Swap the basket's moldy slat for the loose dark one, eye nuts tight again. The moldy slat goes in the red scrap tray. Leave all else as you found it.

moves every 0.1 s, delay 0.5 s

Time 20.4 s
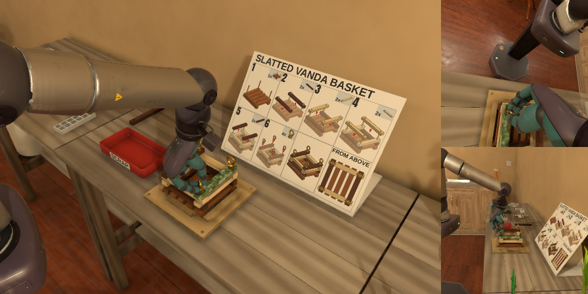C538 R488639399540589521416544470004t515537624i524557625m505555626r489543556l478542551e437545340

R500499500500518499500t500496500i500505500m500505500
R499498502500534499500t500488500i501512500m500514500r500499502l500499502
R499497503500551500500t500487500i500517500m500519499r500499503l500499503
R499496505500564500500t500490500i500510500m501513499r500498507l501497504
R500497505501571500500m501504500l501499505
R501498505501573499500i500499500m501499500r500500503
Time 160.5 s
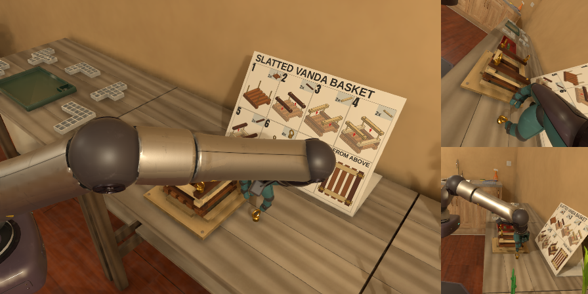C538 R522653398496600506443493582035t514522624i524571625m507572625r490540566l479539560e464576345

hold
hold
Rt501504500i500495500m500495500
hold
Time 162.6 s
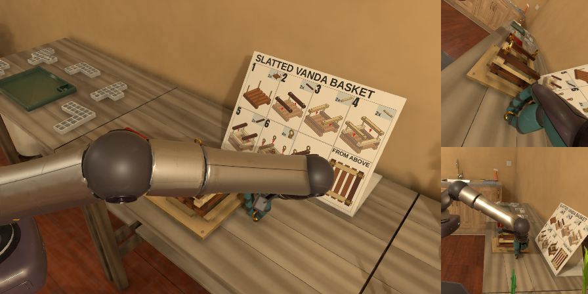C538 R522662398496600506440493580001t515536624i524551625m507552625r490540566l479539560e467581346

R499484499t500508497i499495498m500495497r500500497l501500498
R499489500t501510497m500494497r500500497l500501498
R499494500t501511496i498495498l500501498
Rt501512496i498495498m499494497r500501498l500501498
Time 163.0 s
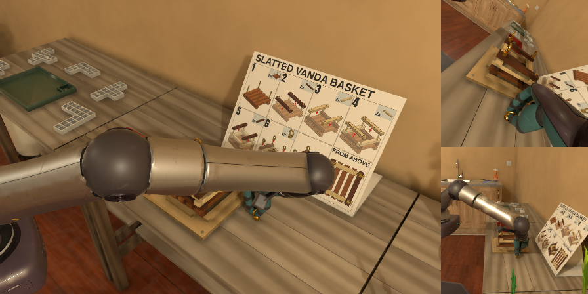C538 R522660398496600506440493580000t515538624i524551625m506551625r490540565l478539559e466580346

Rt501513495i498494497m499493496r500501498l500501498
hold
Rt501514495i498493498m498492496r500501498l500501498
hold
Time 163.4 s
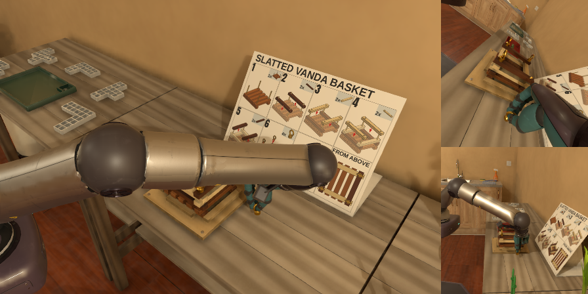C538 R522655398496600506440493580000t515539624i524549625m507550625r490540561l479540555e465578346

hold
Ri499493497r499501498l500500499
hold
R499497500
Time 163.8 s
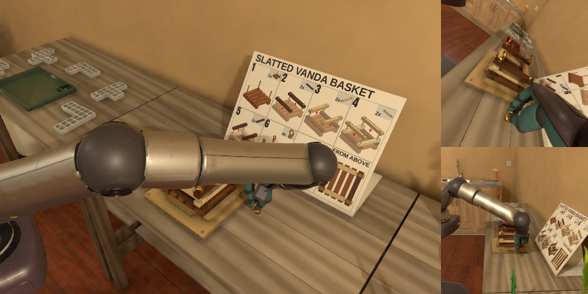C538 R522654398496600506440493580000t516540623i523549624m507550625r490541559l478541553e465578346

R498485501500499500500
R497470503
R493454509502496501500
R488444515503493501500
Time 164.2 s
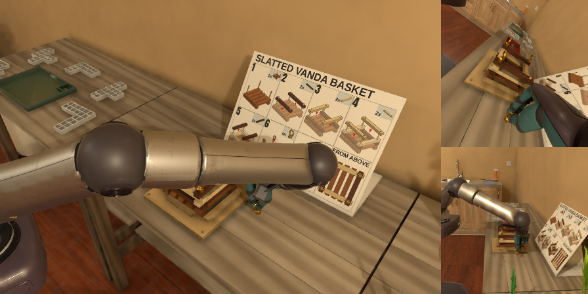C538 R522654398496600506440493580000t515540624i523548625m505550625r490542556l478542551e465578346

R484441522504491501500
R480445527504490502500
R474458536504490502500
R469475542504490502500t500514495m500491495r500501500
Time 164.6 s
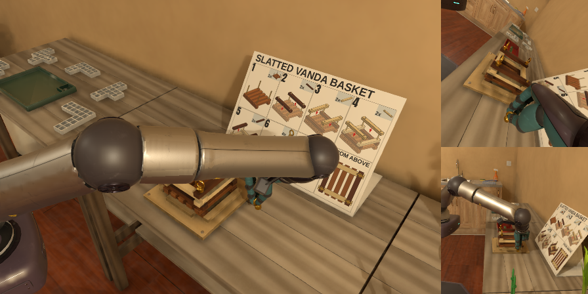C538 R521649398496600506439493579000t515540623i523548625m505550625r489542556l478542551e464576346

R469495541503491502500
R476510532502493501500
R485520519
R492523508
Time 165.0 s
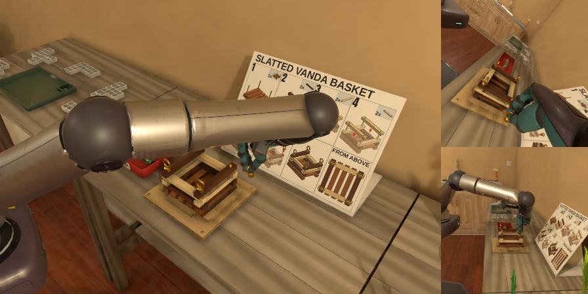C538 R516630406493599510432488572000t515540623i523548625m505550625r489542556l478542551e461570350

R497516502
R499508500
hold
hold
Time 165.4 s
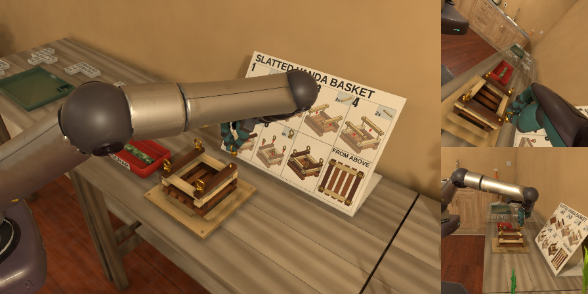C538 R507628419491599512425485565000t515540624i523548625m504550625r490543556l478542551e460567355

hold
hold
hold
hold
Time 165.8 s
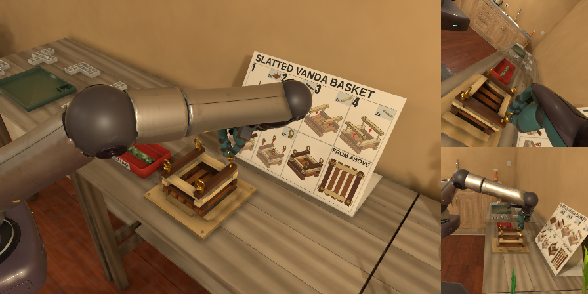C538 R506633421490599512425485564000t515540624i523548625m504550625r490543556l478542551e461568355

hold
R498502499
R498505499
R498508499
R498509500
R499508500
R499506500t500513495i498493497m501490494
R499504500
R499503500
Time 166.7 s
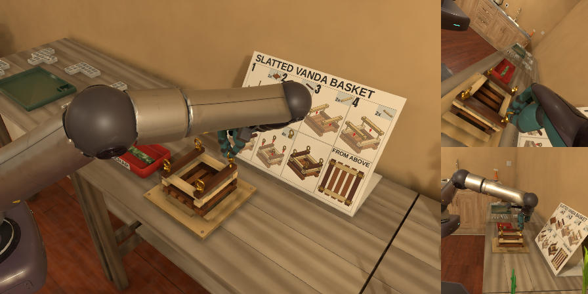C538 R506634421490599512425485564000t515540624i523548625m504550625r490543556l478542551e461569355

Rm498493496
hold
hold
R499499500
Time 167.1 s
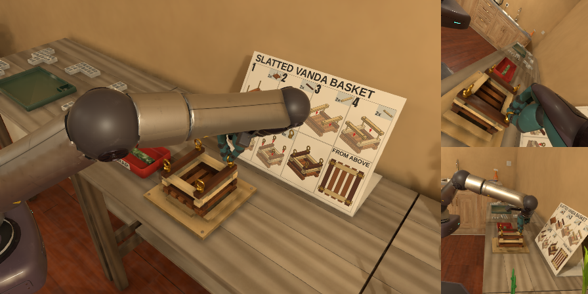C538 R506637421490599512425485564000t515539624i524548625m506550625r490543556l478542551e461569355

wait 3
Rt500508497i498496498m498495497
Rt500501500i500499500m500499500
Rt500498500i500502500m500502500
Rt500496500i500504500m501504500
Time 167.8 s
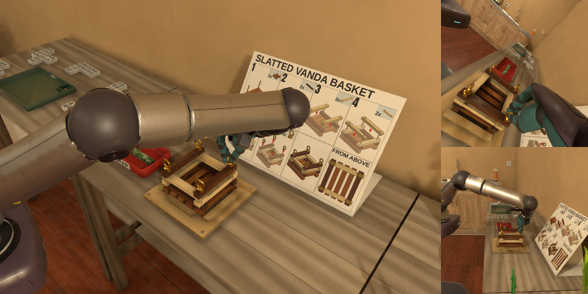C538 R506638421490599512425485564000t515540623i524548625m508550625r490543556l478542551e462570355

Rt500491500i501510499m501511499r500499501l500499501
Rt501478500i501529499m500520499r500500503
Ri501522499m499518500r500499504l501498505
Rt500492500r500499503l501499504
Rt500501501m498503501r500498506
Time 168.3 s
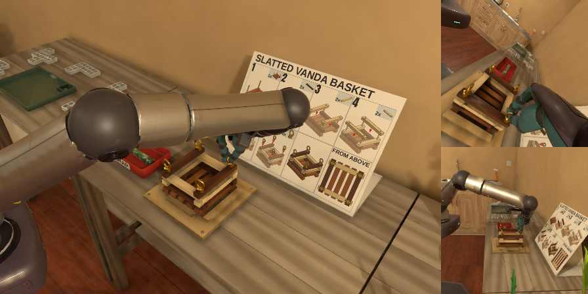C538 R506638421490599512425485564000t514538624i523548625m508551626r490543556l478542551e462570355

Rl501499503
R499500500496500495500t500502500i499500501r500499504
R497501501486501483500r500500502l501499502
R495502503477501470500l500500502
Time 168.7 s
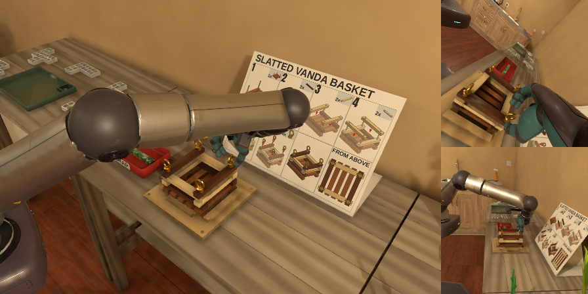C538 R506638421490599512425485564039t515518624i524572625m508571625r490542560l478540554e462570355

R494502504471502462500r500500501
R496502503473502464500
R498500501482501476500
hold
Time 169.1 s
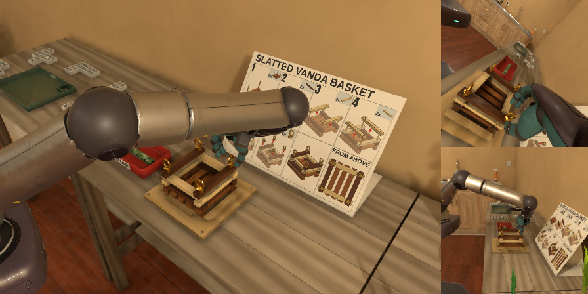C538 R506638421493599510424489564037t515521624i524573625m506573626r490540565l479539558e461569355

hold
hold
hold
Rt500503501i500495500m500496500
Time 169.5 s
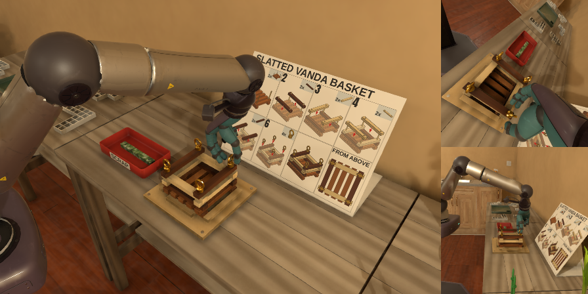C538 R506639421532592478431538562036t515521624i523573626m506573626r490540566l479539559e449553363

Rt500504501i500494500m500494500
Rt500505500i500494500m500494500
Rt500506500i500494500m500494500
Rt500506500i500494500m500494500
Rt500505500i500494500m500494500
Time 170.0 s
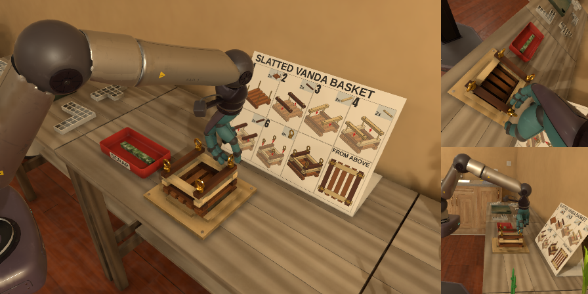C538 R506639420537589474434545560036t515521624i523573626m506573626r490540566l479539559e445550366

Rt500506500i500493500m500494500
Rt500506499i500493499m500494499
Rt500506499i500493499m500494499
Rt500505500i500493500m500499500
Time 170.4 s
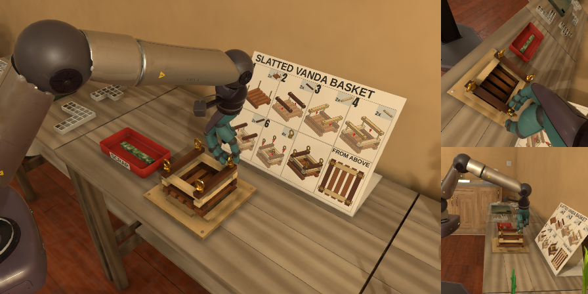C538 R506639420537589474434545560026t515525625i523566626m506566626r490540566l479539559e445550366

R500499499500501499500t500501500i500497500m500498499
R500500500500510499500t501508497i499498498m500495497r500500499l500501499
R501501500500521499500t501514495i498496497m500492496r500500497l501500497
R502500501500539500500t502518493i498495496m499491496l501501497
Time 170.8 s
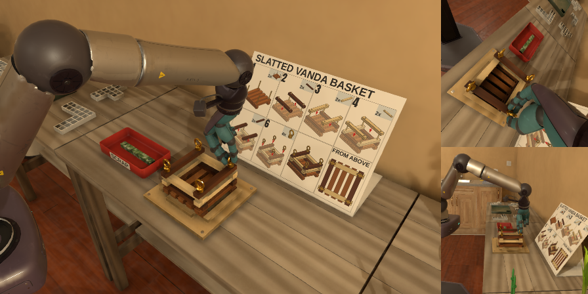C538 R506639421537589474433545560009t515534625i524557626m506558626r490540566l479539559e445550366

R503500501499554500500i498493496r500500497
R504500502499565500500r500500497l501501498
R504500501499569499500l500500498
R504499500500570499500r500500497l500500498
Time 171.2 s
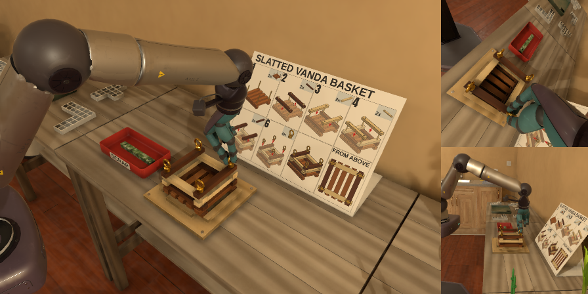C538 R506638421536589473436545562006t515534625i524553626m506557626r490540566l478539559e445550366

R504499499500570499500
R503499498500571500500r500501497l500501498
R503500497499571500500
R502500496499571500500
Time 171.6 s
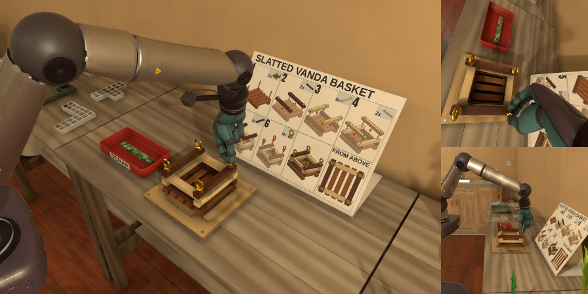C538 R507639421516589458478545586004t515536624i523555625m505556625r490540562l479540556e442548370

R501500496499571500500t501515495i498491497r500501498l500501498
R499500495499571500500
R498500495499570501500
R497500494499570501500r499501499
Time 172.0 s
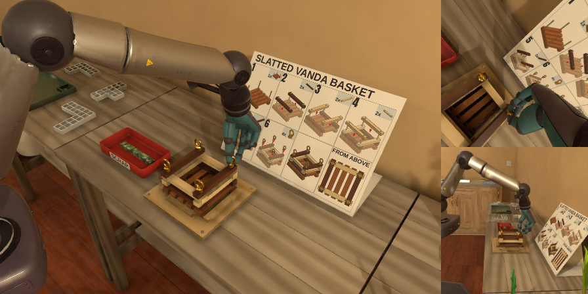C538 R508639420480589460549545575004t515536624i523555625m505556625r490541559l479540553e437546377

R496500495499570501500
R495500495500571501500
R494500496500571501500
R493500497500571501500
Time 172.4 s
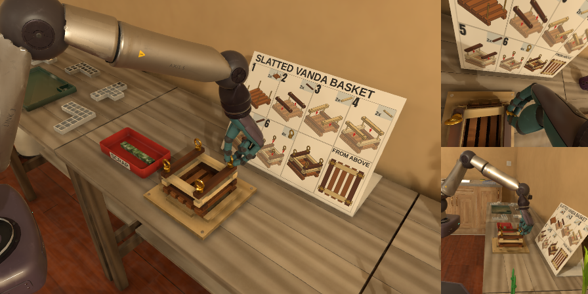C538 R508639420457589489588545513004t515536624i523555625m505556625r490542557l478542551e433545385

R493500498500571502500
R493500499501571502500
R493500501501570501500
R493500502501570501500
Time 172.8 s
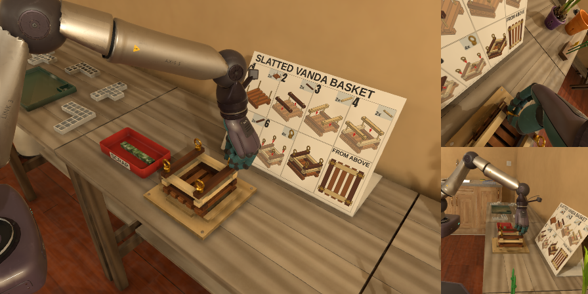C538 R508639419462589525569545443004t515537624i523555625m505556625r489542556l478542551e429546392

R493500503501570501500
R494500504501571501500
R495500504501569500500
R496500504501552500500
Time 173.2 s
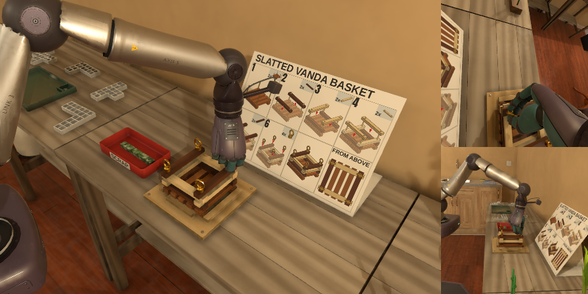C538 R507639419493589545504545411004t515536624i523555625m505556625r489542556l478542551e427548398

R498500502502529500500
Rt501513495m501493496r500501500
Rt500510497i499493497m501494497
Rt500509497
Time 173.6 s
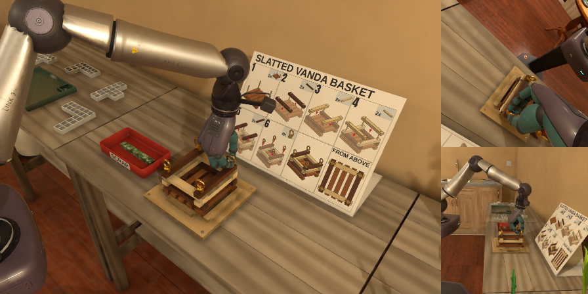C538 R506639419528589535436545437004t515536624i523555625m505556625r489542556l478542551e426551403

hold
Rt500506498i499496498m500497498
R500500499500499499500t500501500i500499500m500499500
R500499498500495499500t500499500i500502500m500502500
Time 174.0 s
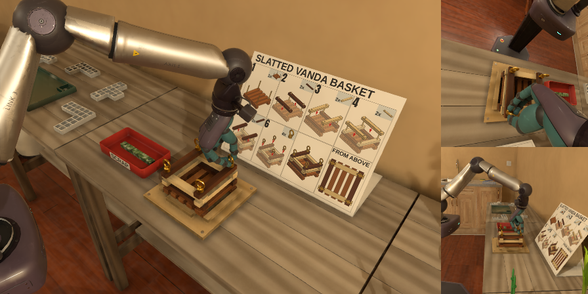C538 R506639420541589519415545472004t515536624i524555625m505556625r489543556l478542551e426552405

R501498498500486499500t500497500i500504500m500504500
R501497497500472500500t500492500i501511500m500509500r500499501l500499501
R502496496500454500500t500485500i500518500m500515500r500500503
R503496495500439500500t500489500i499513500r500499504l501498505
R505497496500431500500l501499504
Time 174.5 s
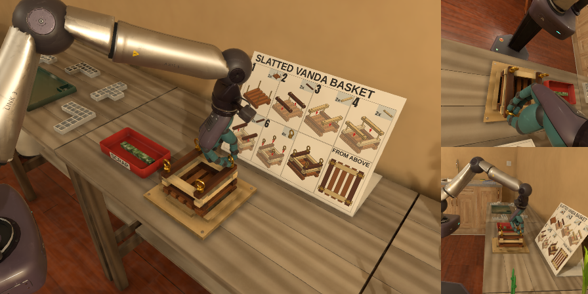C538 R506639420541589520415545472006t515535624i525555625m506556625r490543556l478542551e426552404

R505498497500428500500t500499500r500497504
R506499499500427500500r500498504l501499503
R505499500500427500500r500499505
R505499501500427500500r500500502l501499502
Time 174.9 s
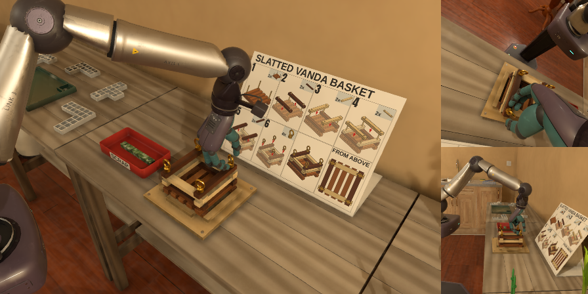C538 R506638420531589533432545443030t515524624i525570625m506569625r490543558l478541552e426551403

R504500502500427500500r500500502l500500502
R504500503500427499500
R503499504500427499500
R501499505500427499500
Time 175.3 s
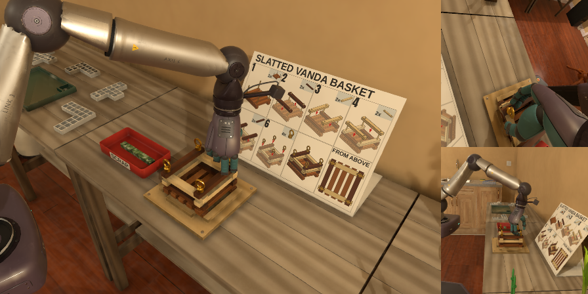C538 R507638420495589546498546411037t515521624i524573625m506573625r490540563l479539557e427548399

R500499505500427500500
R499499505500427500500
R498499504500427499500
R497499504501426499500
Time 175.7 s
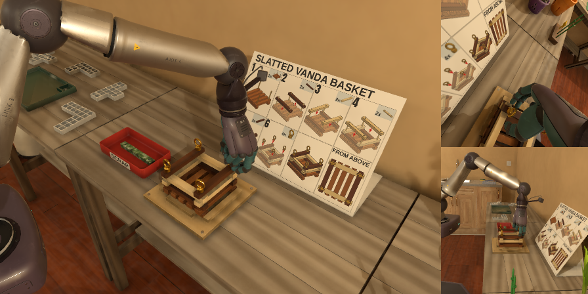C538 R507638420462589526566546441037t515521624i524573625m506573625r490540566l479539559e429546393

R495499503501426500500
R495499503501427500500
R494499501500427500500
R494499500500427500500
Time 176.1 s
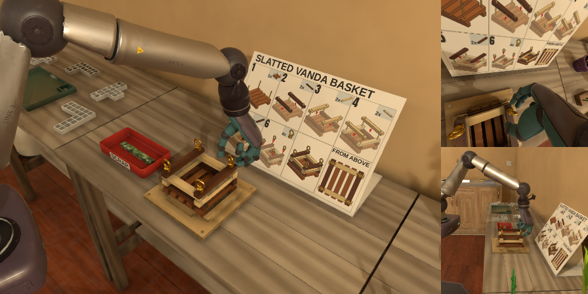C538 R507638421455589487588546512037t515521624i524573625m506573625r490540566l479539559e432545386

R494499499501427500500
R494500498501427500500e517509478
R494500496501427500500
R495499495500427500500
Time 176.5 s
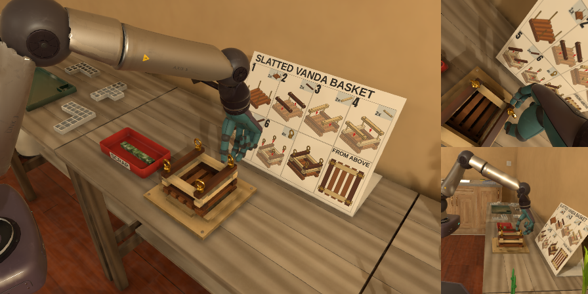C538 R507638421481589458547546576037t515521624i524573625m506573625r490540566l479539559e436545378

R496500495500427500500
R497501494500426500500
R498501494500427500500
R499502493500427501500
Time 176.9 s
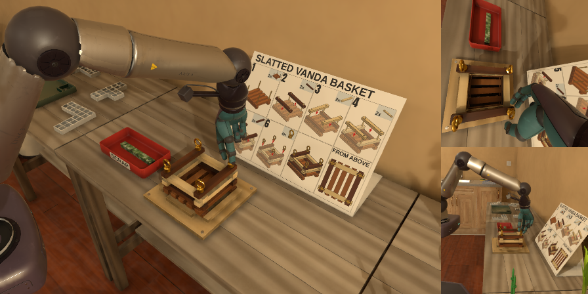C538 R506638421520589459473546585037t515521624i524573625m506573625r490540566l479539559e441547371

R500502495500436501500
R501502496500458500500
R500501498500480500500
R499499499
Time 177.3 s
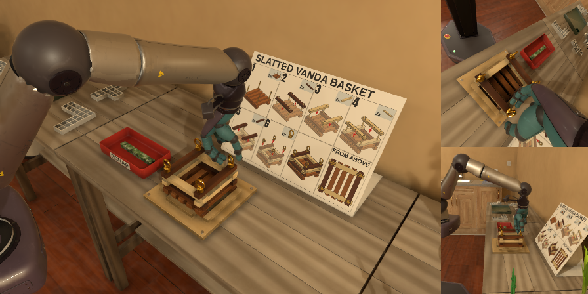C538 R506638420545589489418546534037t515521624i524573625m506573625r490540566l479539559e445550365

hold
hold
Rt500503500i500498500m500497500
Rt500505500i500496500m500495500
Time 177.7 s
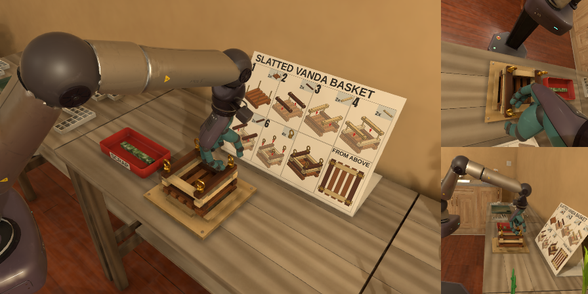C538 R506639420542589519414546475037t515521624i524573625m506573625r490540566l479539559e448553362

Rm500495500
Rt500504500i500496500m500495500
Rt500504500i500496500m500495500
Rt500504500i500496500m500495500
Rt500504500i500496500m500495500
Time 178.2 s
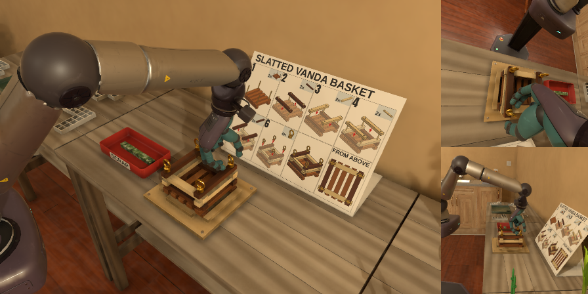C538 R506639420541589520415545473034t515523624i524572625m506571625r490540566l479539559e448553362

Rt500504500i500496500m500495500
Rt500504500i500496500m500495500
Rt500504500i500496500m500495500
Rt500504500i500496500m500495500
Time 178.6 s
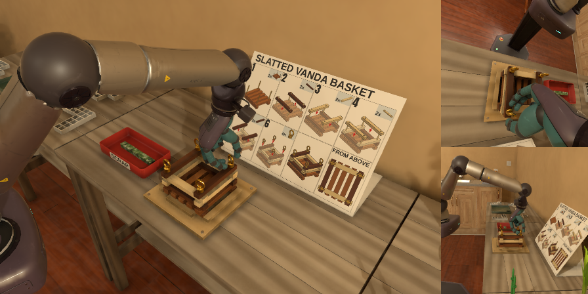C538 R506639420541589520415545473023t515528624i524566625m506565625r490540566l479539559e448553362

Rt500504500i500496500m500495500
Rt500499500i500496500m500499499
R500500500500509500500i500496500
R500501501500522500500i500495500
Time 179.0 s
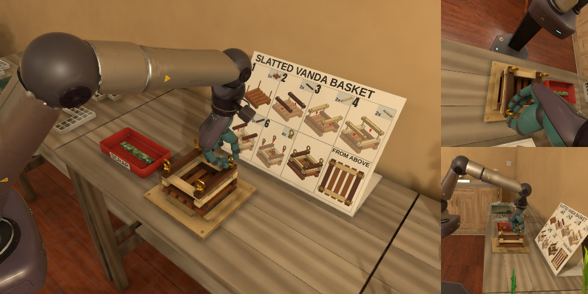C538 R506639420541589520415545473012t515533624i524561625m506558625r490540566l479539559e448553362

R500500503500540500500i500495500
R500500504500556500500t500503499i499499499
R501500505500567500500t501510497i499498498m500495498r500500499l500501499
R502500505500572500500t501516495i498495497m499491496r500500497l501500497
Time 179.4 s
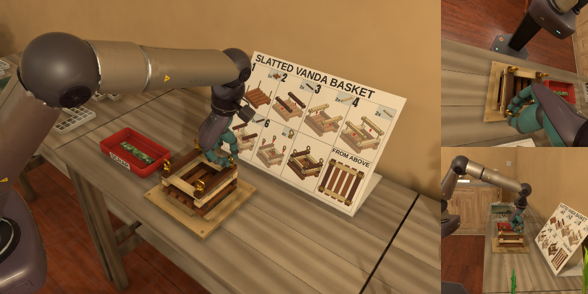C538 R506639420541589519415545473008t515534625i524556625m506557626r490540566l479539559e448553362

R503500505500573499500t502517494i498492497m499490496l501501497
R503500504500573499500r500500497
R503500503500573499500r500500497l501501498
R504500502500573499500m500493497l500500498
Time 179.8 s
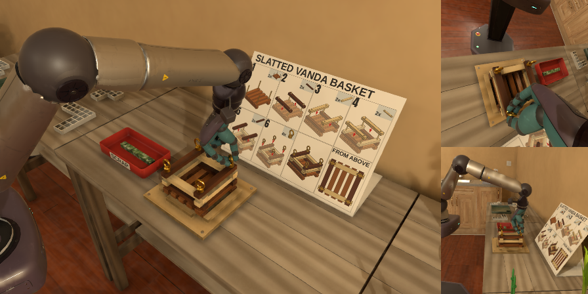C538 R506639420545589498412545516008t515534624i524554625m506558626r490540566l479539559e447552364

R505500501500573499500r500500497l500500498
R505500500500573499500
R504500498500573499500r500501497l500501498
R503500497499573500500
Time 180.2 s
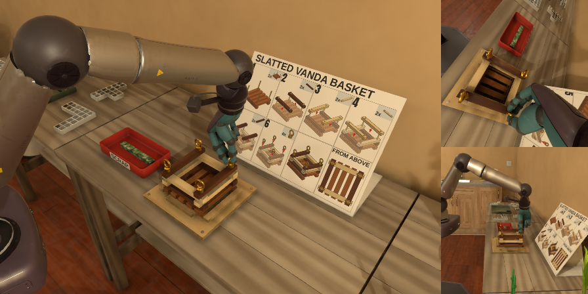C538 R507639421527589463455545577005t515536624i524554625m506556625r490540562l479540556e444549368

R502500497499573500500
R501500496499573500500r500501498l500501499
R500500495499573500500
R499500494499573500500
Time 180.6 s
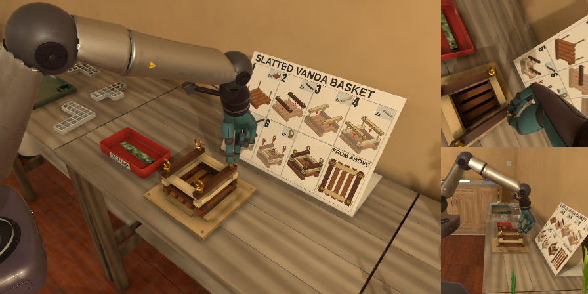C538 R508639421490589456530545584005t515536624i524554625m506556625r490540559l479540554e439547374

R498500494499574500500i498491497r500502499l500500499
R497500495499573501500
R495500496500573501500
R494500496500573501500
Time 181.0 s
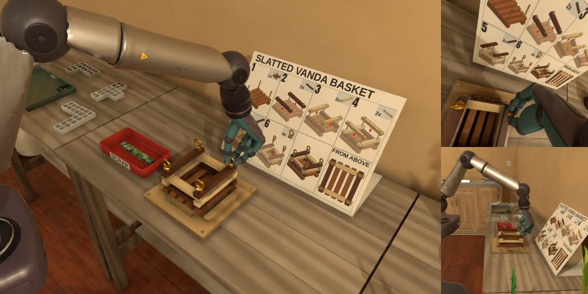C538 R508639420460589479583545532005t515536624i524555625m506557625r490541557l478541552e434545382

R493500497500573501500
R493500498500573501500
R493500499500573501500
R493500500501573501500
